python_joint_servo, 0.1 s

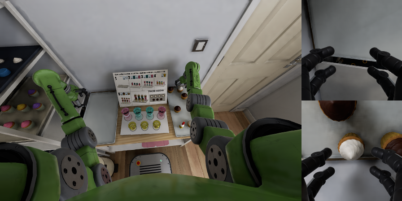R joints 15 41 17 34 32 -95 -76, 698 -347 82, 23 0 -97, 0 100 0, 62, tips 19 -39 146, 18 39 146, -18 39 147, -18 -39 147. L joints 29 -7 78 50 63 -143 30, 510 406 229, 21 0 -98, -98 0 -21, 57, tips 18 36 147, 18 -36 147, -18 -36 147, -18 36 147. Torso joints 732. Base. Camera 104 -7 786, 54 -5 -84, -9 -100 0
right.servo_j([0.260, 0.716, 0.295, 0.600, 0.559, -1.661, -1.331])
right.gripper.move(0.062)
right.move_thumb(0.019, -0.039, 0.146)
right.move_index(0.018, 0.039, 0.146)
right.move_middle(-0.018, 0.039, 0.147)
right.move_ring(-0.018, -0.039, 0.147)
left.servo_j([0.510, -0.129, 1.363, 0.880, 1.094, -2.498, 0.517])
left.gripper.move(0.057)
left.move_thumb(0.018, 0.036, 0.147)
left.move_index(0.018, -0.036, 0.147)
left.move_middle(-0.018, -0.036, 0.147)
left.move_ring(-0.018, 0.036, 0.147)
torso.move(0.732)
base.move(0.000, 0.000, 0.000)

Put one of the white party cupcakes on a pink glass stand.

right.servo_j([0.260, 0.724, 0.280, 0.592, 0.552, -1.644, -1.339])
right.gripper.move(0.063)
right.move_index(0.018, 0.040, 0.146)
right.move_middle(-0.018, 0.040, 0.146)
right.move_ring(-0.018, -0.038, 0.147)
left.move_index(0.018, -0.037, 0.146)
left.move_ring(-0.018, 0.037, 0.147)
